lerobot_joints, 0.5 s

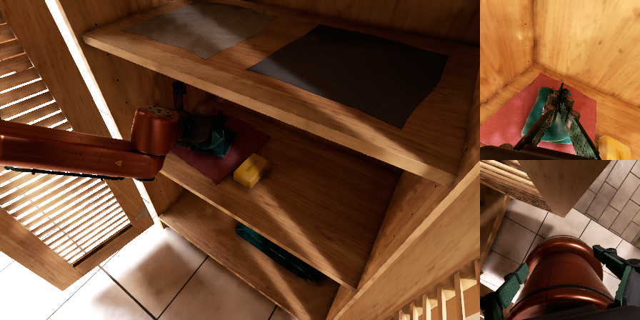R joints 0 15 -59 107 2 -91 60, 267 -54 20, 0 0 -100, 0 -100 0, 138. L joints -18 25 -1 86 -44 -43 -82, 365 668 85, 45 71 -54, 84 -54 0, 5. Torso joints 297. Camera 346 69 550, 10 68 -73, 99 -17 -2
{"right_j1.pos": 0.3, "right_j2.pos": 15.1, "right_j3.pos": -58.6, "right_j4.pos": 107.3, "right_j5.pos": 1.9, "right_j6.pos": -90.8, "right_j7.pos": 59.9, "right_grip.pos": 100, "left_j1.pos": -18.1, "left_j2.pos": 25.3, "left_j3.pos": -0.9, "left_j4.pos": 85.8, "left_j5.pos": -44.0, "left_j6.pos": -43.1, "left_j7.pos": -81.6, "left_grip.pos": 4, "t1.pos": 296.8}

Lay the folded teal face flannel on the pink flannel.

{"right_j1.pos": 0.3, "right_j2.pos": 15.1, "right_j3.pos": -58.7, "right_j4.pos": 107.3, "right_j5.pos": 1.9, "right_j6.pos": -90.8, "right_j7.pos": 59.9, "right_grip.pos": 100, "left_j1.pos": -20.3, "left_j2.pos": 25.3, "left_j3.pos": 0.9, "left_j4.pos": 85.6, "left_j5.pos": -46.1, "left_j6.pos": -39.7, "left_j7.pos": -77.6, "left_grip.pos": 0, "t1.pos": 296.8}
